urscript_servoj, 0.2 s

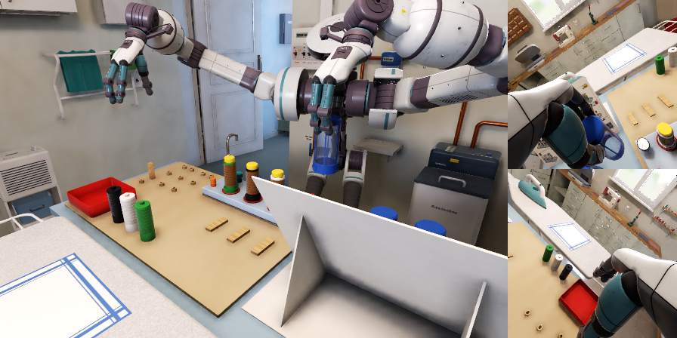R joints 35 110 21 100 103 -69 18, 664 -542 328, 0 0 -100, 100 0 0, 119, tips 21 -13 152, 30 130 154, 6 130 154. L joints 149 42 -85 105 83 -81 50, 753 82 304, 0 0 -100, -97 25 0, 47, tips 21 -23 153, 30 -92 155, 6 -89 155. Torso joints 281. Base. Camera 1444 192 479, -85 -36 -38, -38 92 -2
servoj([0.6182, 1.9180, 0.3625, 1.7478, 1.7990, -1.2116, 0.3085]) # right
rq_move(0) # right
set_thumb([0.021, -0.013, 0.152]) # right
set_index([0.030, 0.130, 0.154]) # right
set_middle([0.006, 0.130, 0.154]) # right
servoj([2.5995, 0.7330, -1.4772, 1.8283, 1.4557, -1.4206, 0.8806]) # left
rq_move(154) # left
set_thumb([0.021, -0.023, 0.153]) # left
set_index([0.030, -0.092, 0.155]) # left
set_middle([0.006, -0.089, 0.155]) # left
set_torso([0.281])
set_base([0.000, 0.000, 0.0000])

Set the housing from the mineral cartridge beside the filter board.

servoj([0.6153, 1.9176, 0.3610, 1.7487, 1.7970, -1.2096, 0.3088]) # right
set_middle([0.006, 0.130, 0.155]) # right
servoj([2.5711, 0.7864, -1.4748, 1.8311, 1.4606, -1.3871, 0.7992]) # left
rq_move(186) # left
set_thumb([0.023, -0.045, 0.149]) # left
set_index([0.029, -0.077, 0.152]) # left
set_middle([0.006, -0.083, 0.153]) # left
set_torso([0.283])
